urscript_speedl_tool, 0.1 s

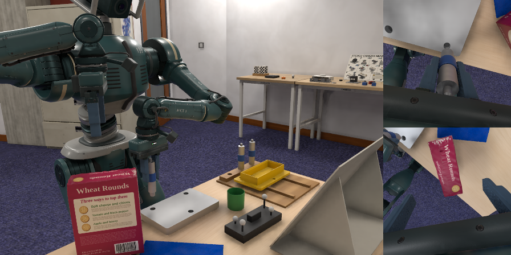R -218 177 710, 0 100 0, 18 0 -98, 110. L -132 383 879, 0 100 0, -68 0 -74, 27. Base. Camera 1249, -1 26 97, 100 3 0

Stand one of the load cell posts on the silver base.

speedl(in_tool([0.000, 0.000, 0.000, 0.00, 0.00, 0.00]), a=5) # right
rq_move(0) # right
speedl(in_tool([-0.007, -0.001, 0.052, 0.00, 0.00, 0.00]), a=5) # left
rq_move(255) # left
set_base([0.000, 0.000, 0.00])
